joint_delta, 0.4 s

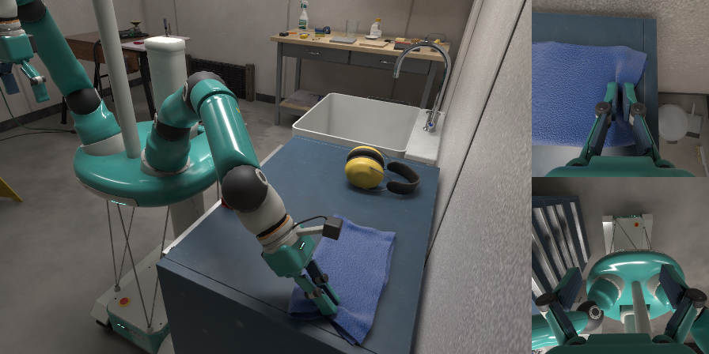R joints -51 30 69 -13 97 51, 365 66 228, 0 0 -100, 0 -100 0, 96. L joints 49 37 57 -55 46 67, 402 807 24, 0 67 -74, 100 1 1, 7. Torso joints 537. Camera 776 876 491, -76 -38 -53, -46 89 2

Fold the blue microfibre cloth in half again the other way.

R500500500500500500500 L520429540571461467499
